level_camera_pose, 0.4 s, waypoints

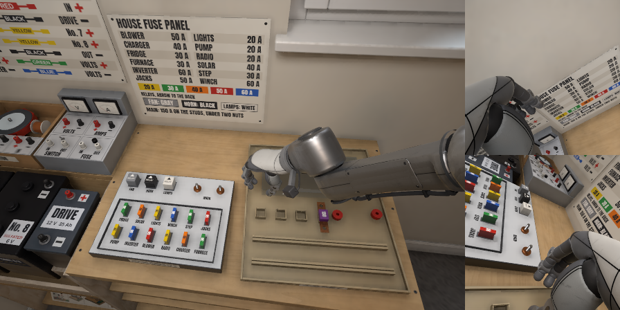R 55 604 403, 0 100 0, -80 0 61, 33, tips 15 26 134, 26 75 136, 7 76 135, -11 43 71. L -246 91 437, 0 100 0, -2 0 -100, 104, tips 9 10 133, 25 -112 135, 7 -113 135, -11 -113 131. Base. Camera 711, -2 76 65, 100 3 0
R514651351500600500420500561033t500500500i500500500m500500500r500500500 L439523359500600500498500400104t500500500i500500500m500500500r500500500 B500500500

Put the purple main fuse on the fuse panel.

R551652343500600500401500516033r501500500
